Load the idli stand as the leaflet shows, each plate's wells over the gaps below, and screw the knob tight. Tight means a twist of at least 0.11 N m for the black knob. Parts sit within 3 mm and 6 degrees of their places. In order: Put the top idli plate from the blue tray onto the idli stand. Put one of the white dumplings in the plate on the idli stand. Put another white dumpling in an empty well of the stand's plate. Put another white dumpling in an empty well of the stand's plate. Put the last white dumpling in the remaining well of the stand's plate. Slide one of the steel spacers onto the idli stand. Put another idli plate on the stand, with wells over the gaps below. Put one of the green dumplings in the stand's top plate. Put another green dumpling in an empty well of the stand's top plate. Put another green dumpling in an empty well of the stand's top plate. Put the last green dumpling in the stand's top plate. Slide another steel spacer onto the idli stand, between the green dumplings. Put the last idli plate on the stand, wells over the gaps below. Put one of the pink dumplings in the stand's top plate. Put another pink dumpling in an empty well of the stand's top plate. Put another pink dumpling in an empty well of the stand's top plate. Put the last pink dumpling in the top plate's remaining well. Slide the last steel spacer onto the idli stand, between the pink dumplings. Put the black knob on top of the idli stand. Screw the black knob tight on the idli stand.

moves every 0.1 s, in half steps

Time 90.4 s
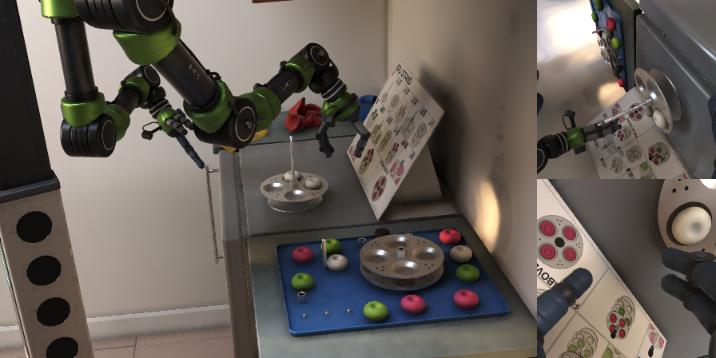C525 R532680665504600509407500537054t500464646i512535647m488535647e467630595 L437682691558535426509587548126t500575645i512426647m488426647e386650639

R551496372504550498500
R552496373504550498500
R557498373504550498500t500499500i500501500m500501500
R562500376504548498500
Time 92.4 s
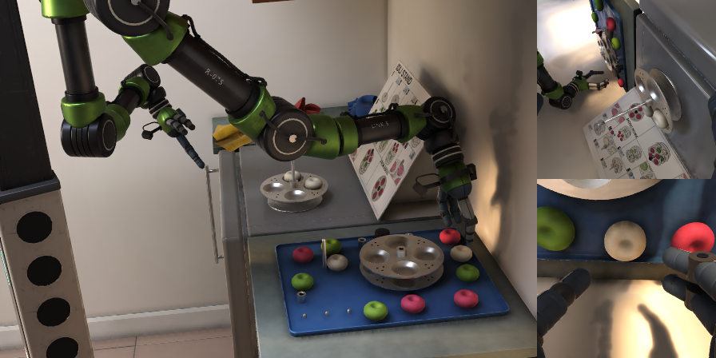C525 R586695592517598504478500597055t500463646i512536647m488536647e494626571 L437682691558535426509587548126t500575645i512426647m488426647e386650639

R507558492
R503554495
R500550496
R498544499
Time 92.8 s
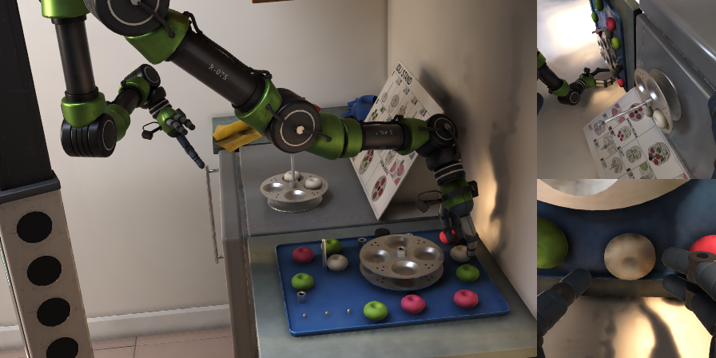C525 R586704591517598504478500597055t500463646i512536647m488536647e497623572 L437682691558535426509587548126t500575645i512426647m488426647e386650639

R498534499
hold
R498508499
hold
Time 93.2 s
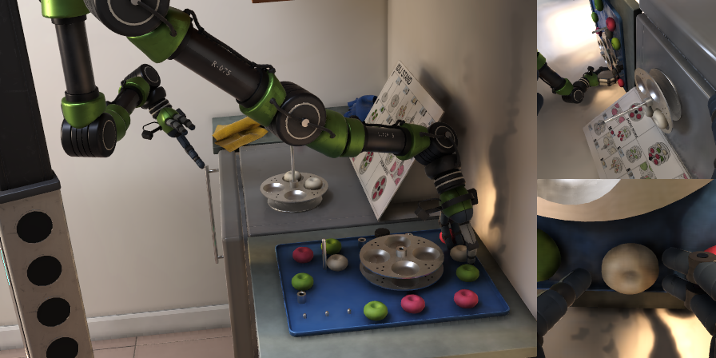C525 R587708591517598504478500597055t500463646i512536647m488536647e500620573 L437682691558535426509587548126t500575645i512426647m488426647e386650639

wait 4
R497498498
R496498500
hold
hold
hold
Rt500504500i500496500m500496500
R496498500t500505500i500495500m500495500
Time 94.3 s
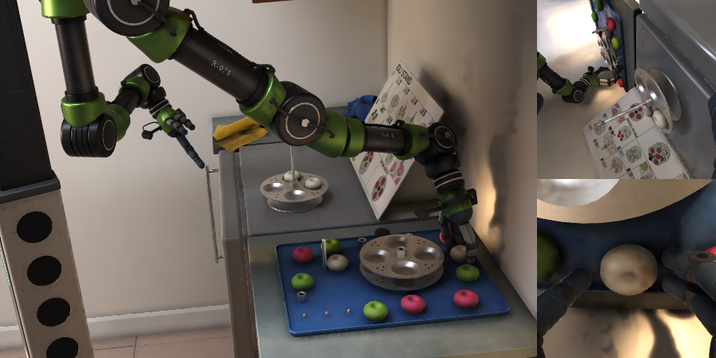C525 R586708591517598504478500597055t500464646i512535647m488536647e500620574 L437682691558535426509587548126t500575645i512426647m488426647e386650639

Rt500505500i500495500m500495500
Rt500505500i500495500m500495500
Rt500505500i500495500m500495500
Rt500505500i500495500m500495500
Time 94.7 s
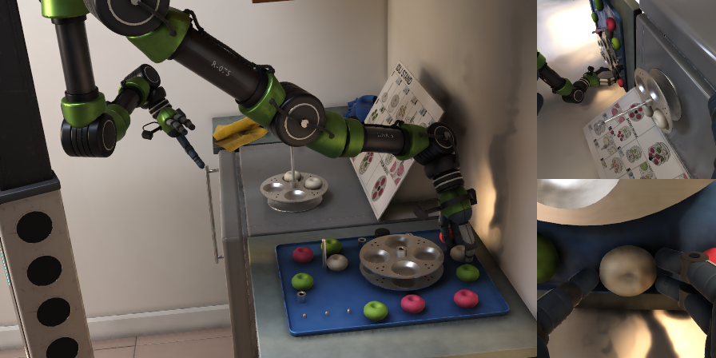C525 R586708591517598504478500597043t500470646i512529647m488530647e500620574 L437682691558535426509587548126t500575645i512426647m488426647e386650639

Rt500506500i500495500m500494500
Rt500501500i500495500m500494500
Rt500503499i500498499m500498499
Rt500505498i500497499m500497499
Ri500498499m500499499
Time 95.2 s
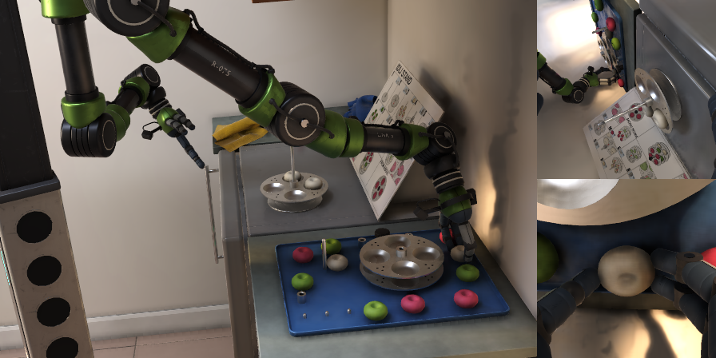C525 R586708591517598504478500597038t500472646i512527647m488527647e500620574 L437682691558535426509587548126t500575645i512426647m488426647e386650639

R498490499t500506499i500496499m500496499
R496480500
R494464499
R489448498
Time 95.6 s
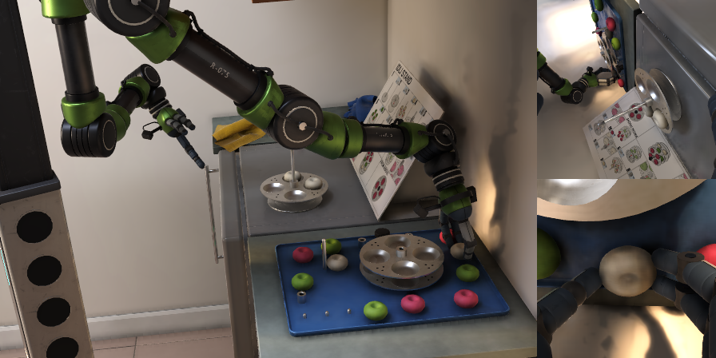C525 R586706592517598504478500597037t500473646i512527647m488527647e498622573 L437682691558535426509587548126t500575645i512426647m488426647e386650639

R487432499
R483422501
R472426509500498500500
R458434519500494500500
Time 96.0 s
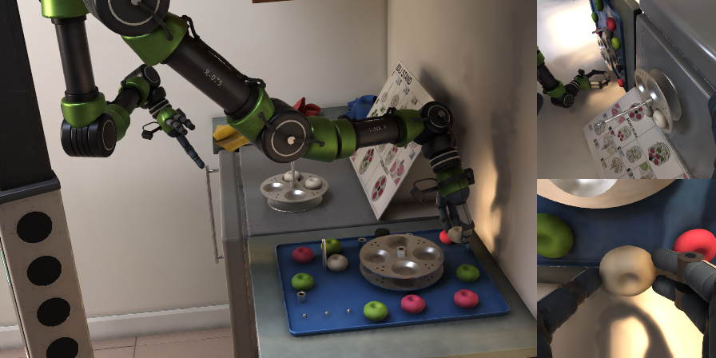C525 R584695592518598504477500597037t500473646i512527647m488527647e492627571 L437682691558535426509587548126t500575645i512426647m488426647e386650639

R437448535500488500500
R420458548502484501500
R405470558501480503500
R397476564499478502500
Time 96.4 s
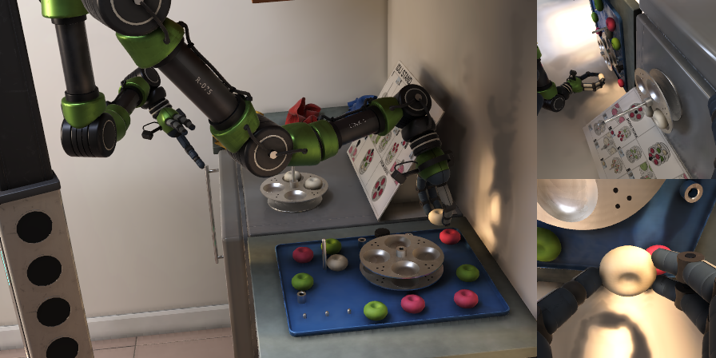C525 R573688598517598506470500596037t500473646i512527647m488527647e483634570 L437682691558535426509587548126t500575645i512426647m488426647e386650639

R390484567499478502500
R387486568500476500500
R386488570502476501500
R388488571502476501500
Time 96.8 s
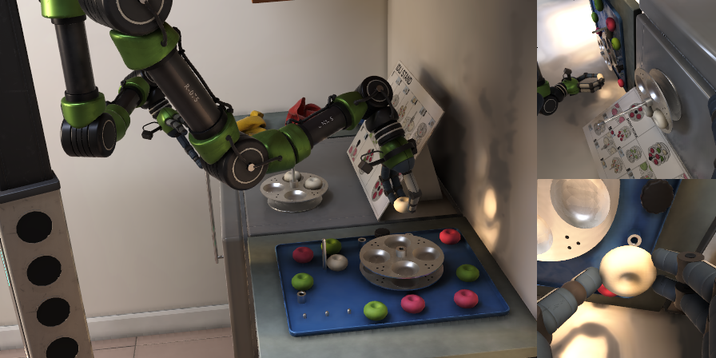C525 R556685609516598507459500591037t500473646i512527647m488527647e471640570 L437682691558535426509587548126t500575645i512426647m488426647e386650639

R386490570502478501500
R386494567500478500500
R384494566500478500500
R384494566499480502500
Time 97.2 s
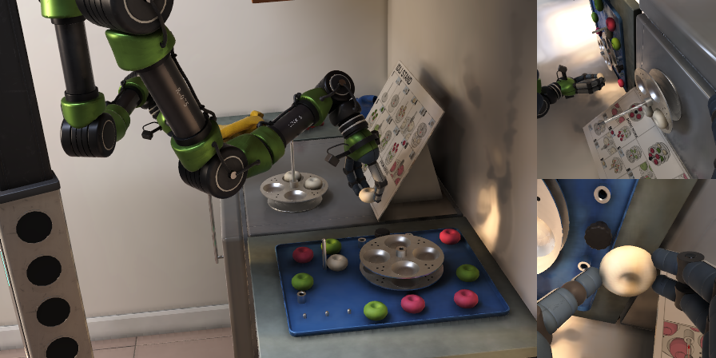C525 R539684620515598509448500585037t500473646i512527647m488527647e461643570 L437682691558535426509587548126t500575645i512426647m488426647e386650639

R384496566501480503500
R382500565501480503500
R383502563502480501500
R383502563500480500500
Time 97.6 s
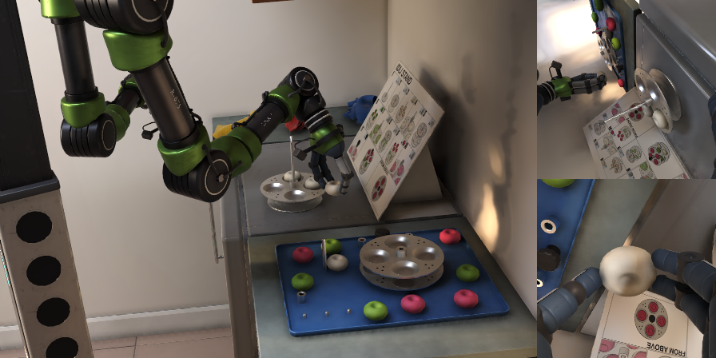C525 R521684631514598511439500579037t500473646i512527647m488527647e453645569 L437682691558535426509587548126t500575645i512426647m488426647e386650639

R384502561500482500500
R384502561502482501500
R385504564502482501500
R390508567501482503500
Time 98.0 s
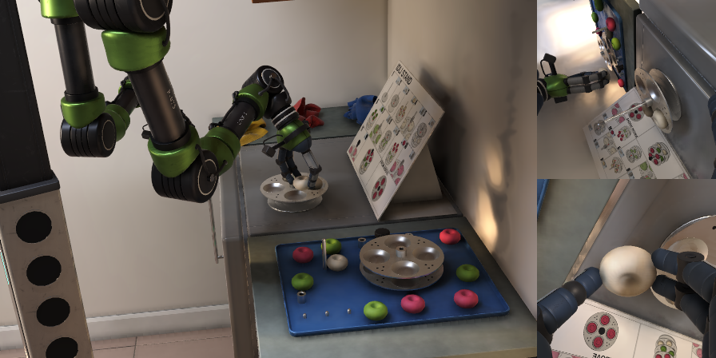C525 R503685641513598512431500573037t500473646i512527647m488527647e448646570 L437682691558535426509587548126t500575645i512426647m488426647e386650639

R402510570499484502500
R419512570501486503500
R438516573502490501500
R456520574502492501500
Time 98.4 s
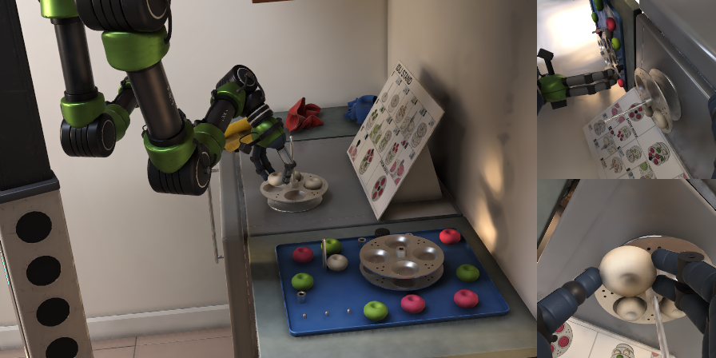C525 R489687653512599513426500567037t500473646i512527647m488527647e446644575 L437682691558535426509587548126t500575645i512426647m488426647e386650639

R475524578
R491526578500496500500
R500524574
R503522565
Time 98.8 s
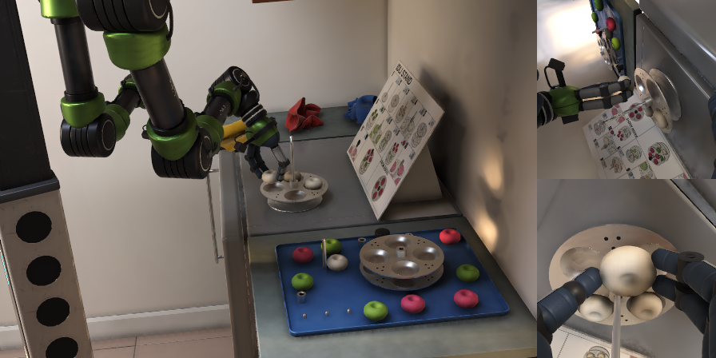C525 R486691665511599513424500565037t500473646i512527647m488527647e446640586 L437682691558535426509587548126t500575645i512426647m488426647e386650639

R504524551
R502526536
R502528520
R500524507
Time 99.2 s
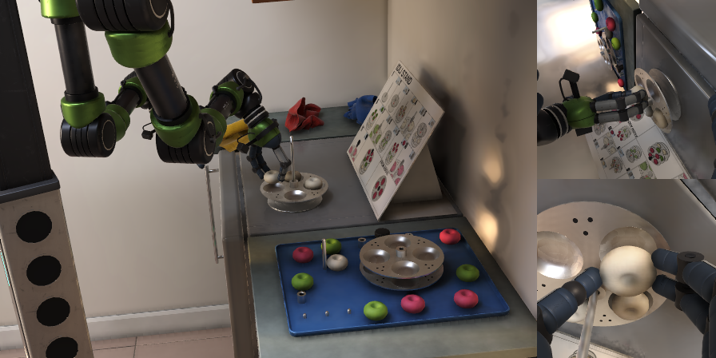C525 R487695672511599513424500565037t500473646i512527647m488527647e448636593 L437682691558535426509587548126t500575645i512426647m488426647e386650639

R500518500
hold
hold
hold
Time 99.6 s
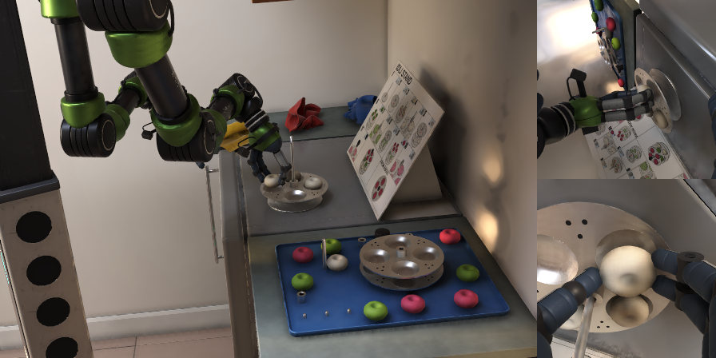C525 R487698673511599513424500565037t500473646i512527647m488527647e448636593 L437682691558535426509587548126t500575645i512426647m488426647e386650639

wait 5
R502502497
R503506495
R503510495
R503510495
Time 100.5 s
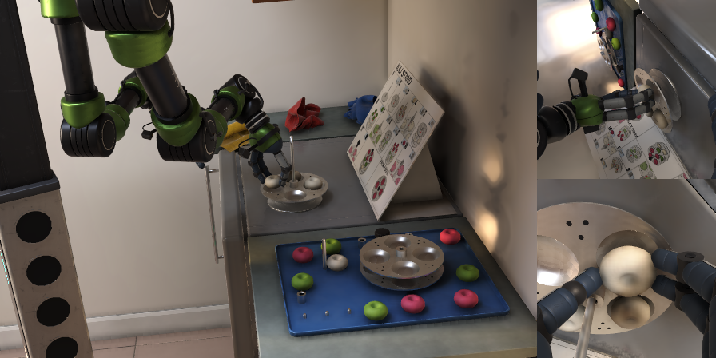C525 R487698673511599513424500565037t500473646i512527647m488527647e448636593 L437682691558535426509587548126t500575645i512426647m488426647e386650639

R500510496
R500508496
hold
hold
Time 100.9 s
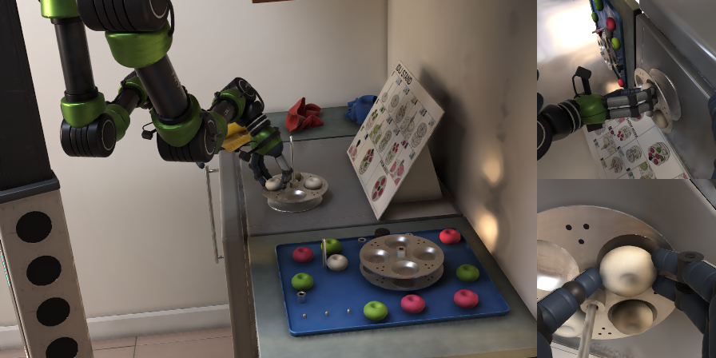C525 R487700672511599513424500565037t500473646i512527647m488527647e448636593 L437682691558535426509587548126t500575645i512426647m488426647e386650639

R499500497
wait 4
R498498499t500503499i500497499m500496499
Rt500501500i500499500m500499500
Rt500499500i500501500m500501500
Rt500498500i500503500m500503500
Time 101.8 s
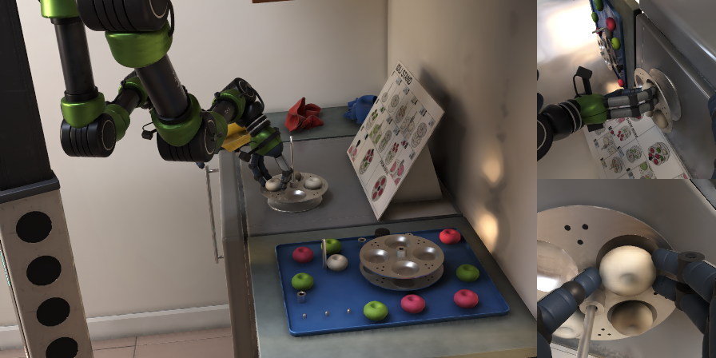C525 R487700673511599513424500565039t500472646i512528647m488528647e448636593 L437682691558535426509587548126t500575645i512426647m488426647e386650639

Rt500497500i500504500m500504500
Rt500496500i500505500m500505500
Rt500494500i500505500m500505500
hold
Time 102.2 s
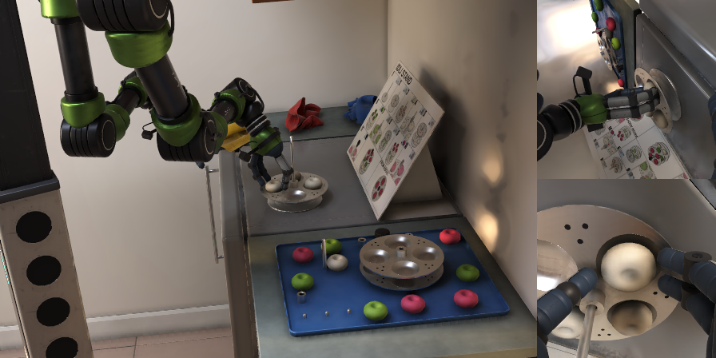C525 R487700673511599513424500565049t500467646i512533647m488533647e448636593 L437682691558535426509587548126t500575645i512426647m488426647e386650639

hold
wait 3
R499490497
R499482497
R499464497
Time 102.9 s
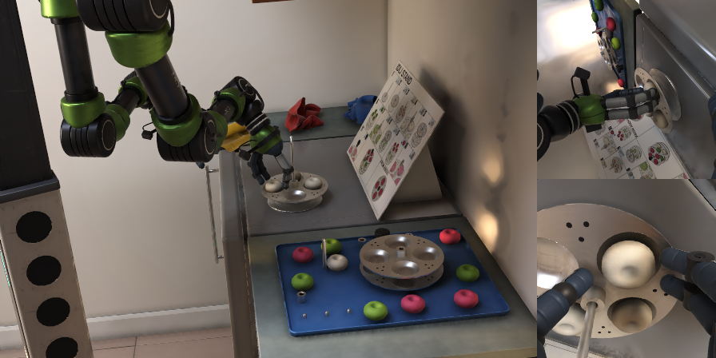C525 R487699672511599513424500565052t500465646i512534647m488534647e448636593 L437682691558535426509587548126t500575645i512426647m488426647e386650639

R499450497
R499444490
R498444480
R497452459
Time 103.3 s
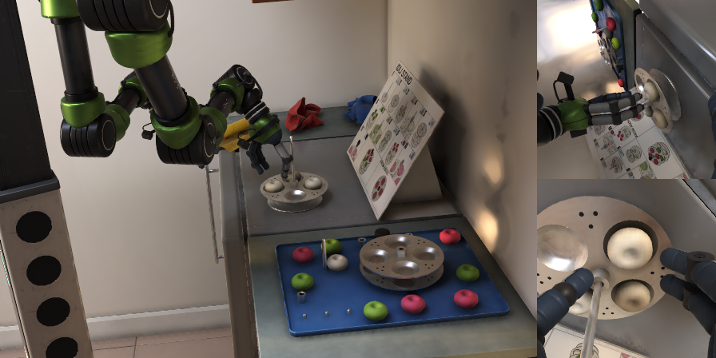C525 R487691671511598513424500565052t500465646i512534647m488534647e448637592 L437682691558535426509587548126t500575645i512426647m488426647e386650639

R496458437500502500500
R498466410
R502472392499504502500
R515476381499504502500
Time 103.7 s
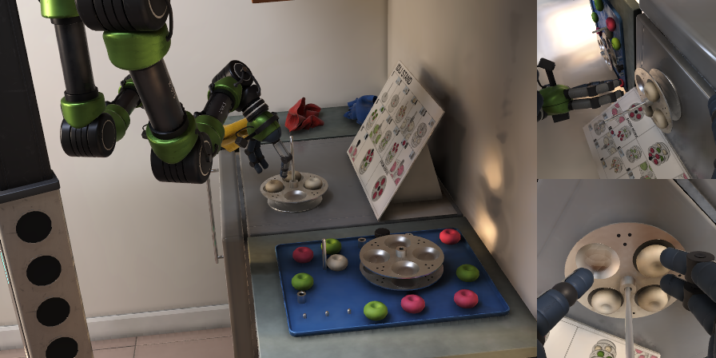C525 R487685658511599513425500566052t500465646i512534647m488534647e446642581 L437682691558535426509587548126t500575645i512426647m488426647e386650639

R530480376499506502500t500499500i500501500
R544486375497506501500
R552490377496506502500
R561494378496506502500
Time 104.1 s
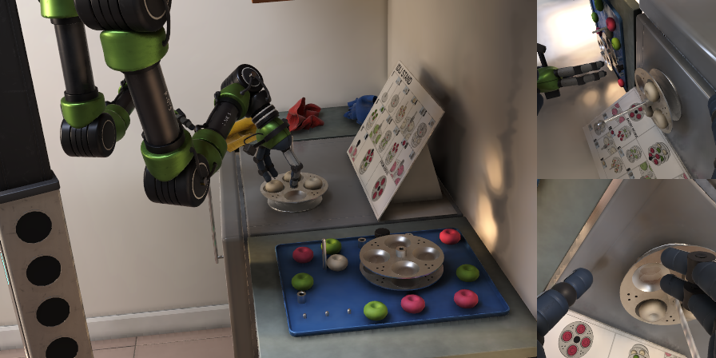C525 R494683639510599512427499568053t500464646i512535647m488534647e445647567 L437682691558535426509587548126t500575645i512426647m488426647e386650639

R565496378496506502500
R565496378497508501500
R564494377497508501500m500501500
R560492380497508501500
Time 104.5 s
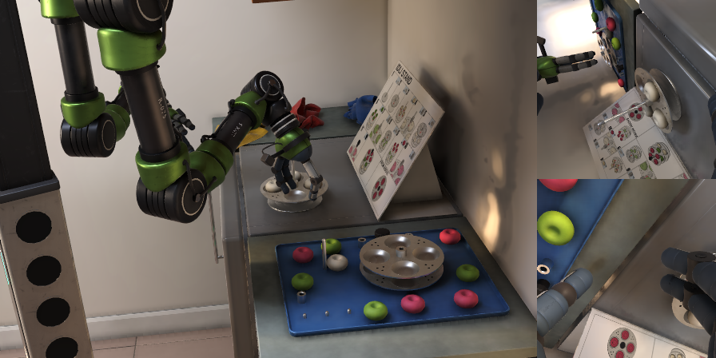C525 R504683620509599511430499571053t500464646i512535647m488534647e444649557 L437682691558535426509587548126t500575645i512426647m488426647e386650639

R559490381497508501500
R561492382497506501500
R561494385497506501500
R559502393497506501500
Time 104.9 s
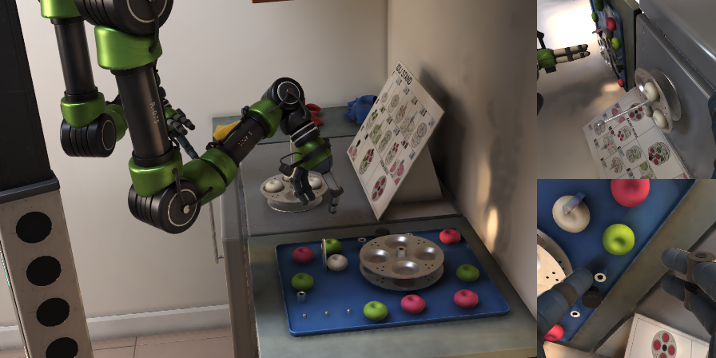C525 R514682602508599509432499573053t500464646i512535647m488535647e441650550 L437682691558535426509587548126t500575645i512426647m488426647e386650639

R553512403497506501500
R540526421
R530538439497504501500
R515554460
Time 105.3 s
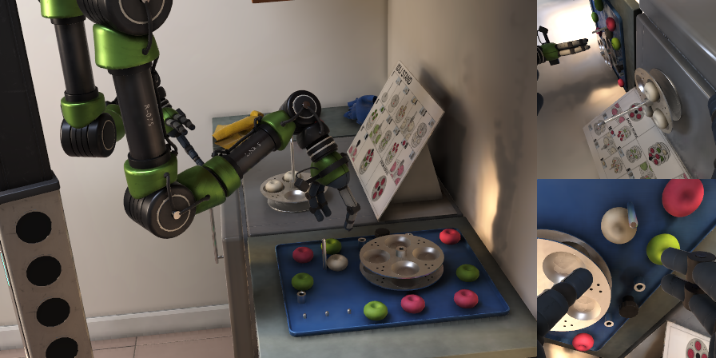C525 R521686590508599508434499575053t500464646i512535647m488535647e439650547 L437682691558535426509587548126t500575645i512426647m488426647e386650639

R505564475
R498570487
R494568494
R495562497
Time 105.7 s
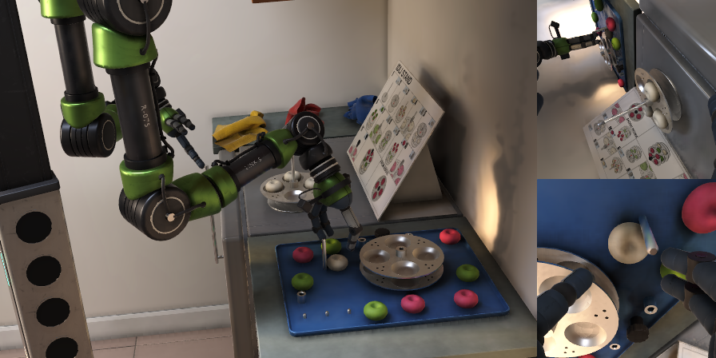C525 R521696588507599507434499575053t500464646i512535647m488535647e437650545 L437682691558535426509587548126t500575645i512426647m488426647e386650639

R497554498
R498548499
R498542499
R498538499
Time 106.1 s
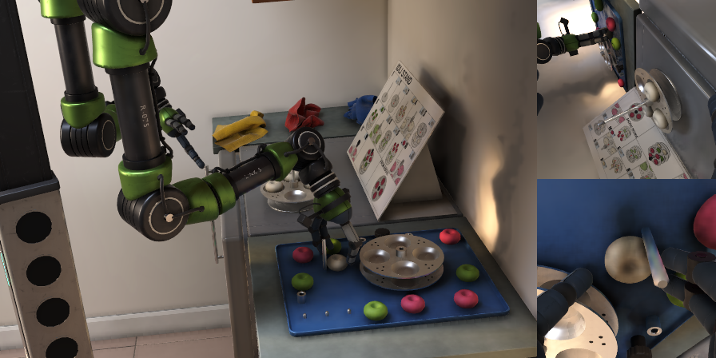C525 R521704588508599507434499575053t500464646i512535647m488535647e436650545 L437682691558535426509587548126t500575645i512426647m488426647e386650639

R498530499
R498520499
hold
hold
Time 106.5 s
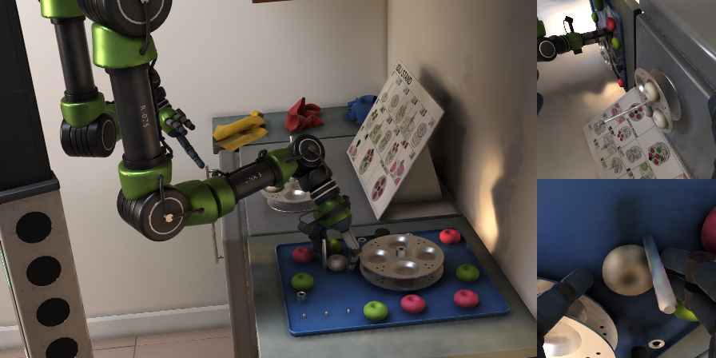C525 R521707588508599507434499575053t500464646i512535647m488535647e436650545 L437682691558535426509587548126t500575645i512426647m488426647e386650639

R500500500
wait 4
R498500499t500505500i500495500m500495500
hold
Rt500505500i500495500m500495500
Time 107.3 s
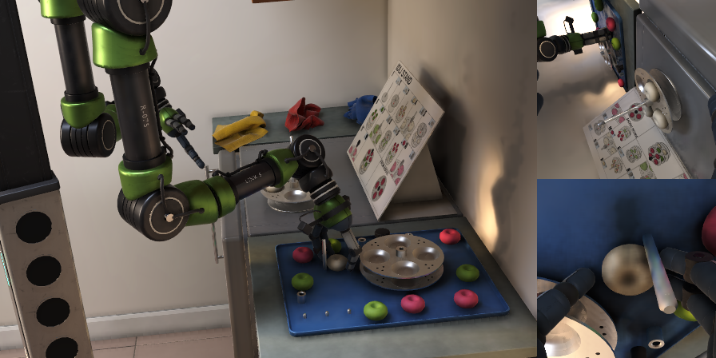C525 R521708589508599508434499575048t500467646i512532647m488532647e436650545 L437682691558535426509587548126t500575645i512426647m488426647e386650639

Rt500505500i500495500m500495500
Rt500505500i500495500m500495500
Rt500505500i500495500m500495500
Rt500502500i500499500m500495500
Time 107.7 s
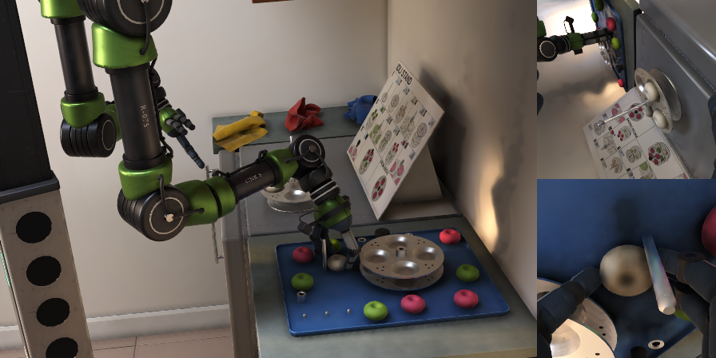C525 R521708589508599508434499575038t500472646i512528647m488526647e436650545 L437682691558535426509587548126t500575645i512426647m488426647e386650639

Rm500499500
R498500499t500505499i500496499m500497499
hold
hold
Rm500497499
hold
R497500501
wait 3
R500492500
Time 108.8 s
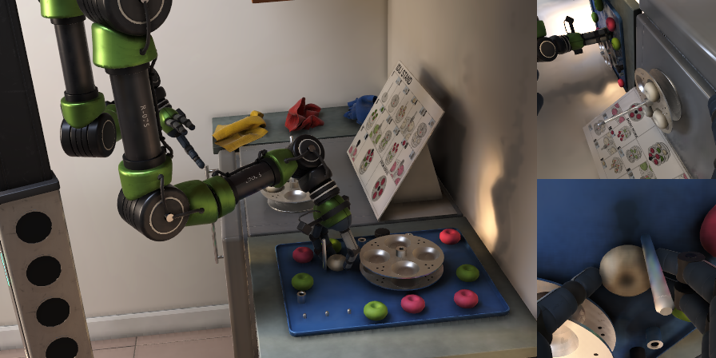C525 R521708589508599507434499575037t500472646i512527647m488526647e436650545 L437682691558535426509587548126t500575645i512426647m488426647e386650639

R502482501
R505470503
R509460505
R511450509
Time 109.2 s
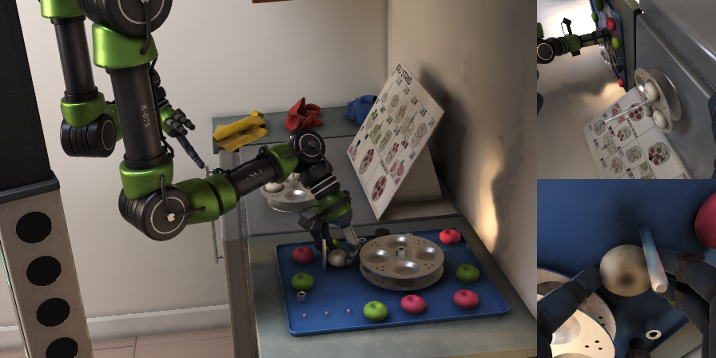C525 R521704589508599508434499575037t500472646i512527647m488526647e437650546 L437682691558535426509587548126t500575645i512426647m488426647e386650639

R511446513
R505444524500494500500
R499448537500488500500
R489454554500478500500
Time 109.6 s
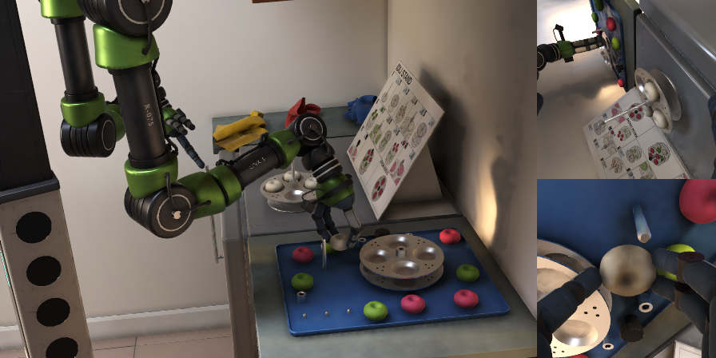C525 R523696593508599508433499574037t500472646i512527647m488526647e440650547 L437682691558535426509587548126t500575645i512426647m488426647e386650639

R481464570500470500500
R470470585500460500500
R464476595500456500500
R460480599500452500500
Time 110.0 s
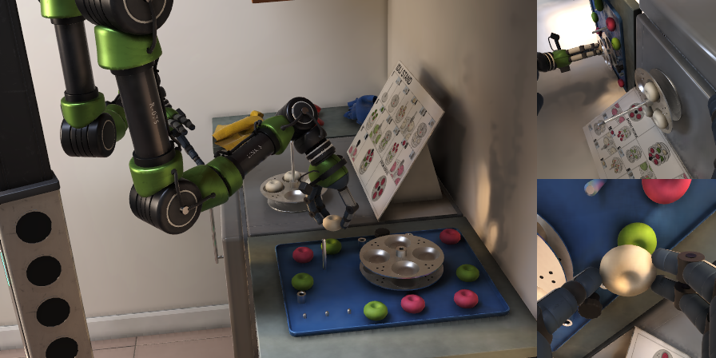C525 R519691605506599509420500560037t500472646i512527647m488526647e442649550 L437682691558535426509587548126t500575645i512426647m488426647e386650639

R458484601500452500500
R459486604500450500500
R458488605500452500500
R459490604500452500500
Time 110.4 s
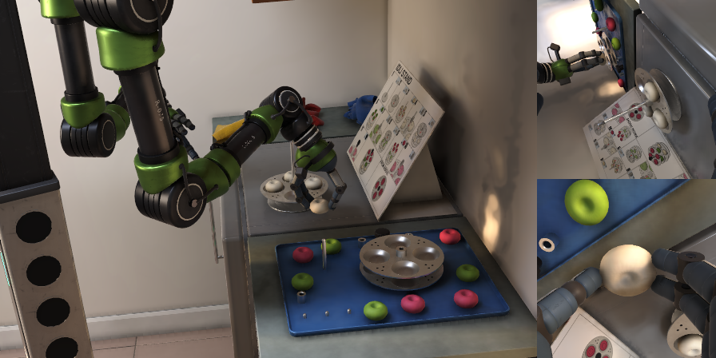C525 R513689621504600509407500537037t500472646i512527647m488526647e444649554 L437682691558535426509587548126t500575645i512426647m488426647e386650639

R460494602503454499500
R463496597503458499500
R465500593502464501500
R468504588502468501500
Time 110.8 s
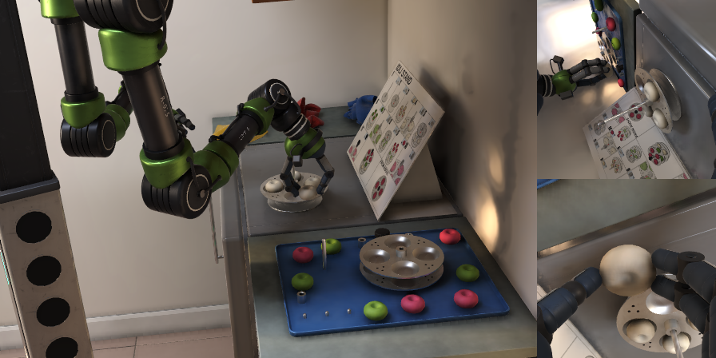C525 R507688637502599510401501515037t500472646i512527647m488526647e446648561 L437682691558535426509587548126t500575645i512426647m488426647e386650639

R472510586502472501500
R473516584502476501500
R475522581500482500500
R478522573501484498500
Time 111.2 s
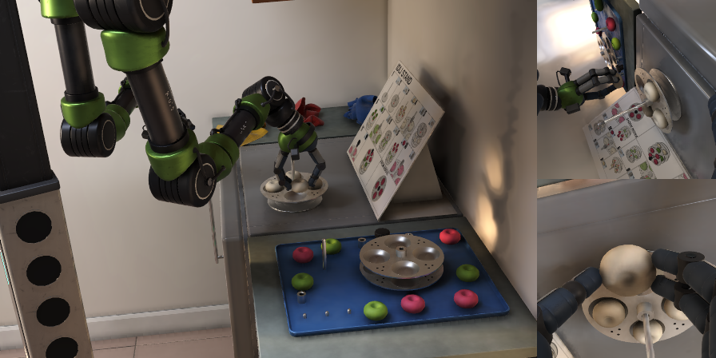C525 R503691651500600510400500501037t500472646i512527647m488526647e448646568 L437682691558535426509587548126t500575645i512426647m488426647e386650639

R484524562501488498500
R488524547503490499500
R494524534
R495526516502496501500
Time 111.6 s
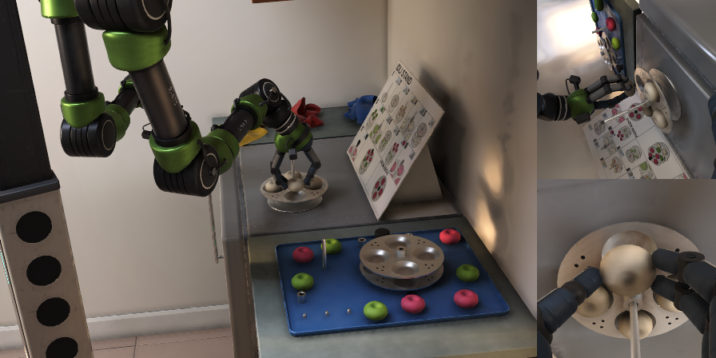C525 R501695660500599510400501495037t500472646i512527647m488526647e449644574 L437682691558535426509587548126t500575645i512426647m488426647e386650639

R498524508
hold
R498508499
hold
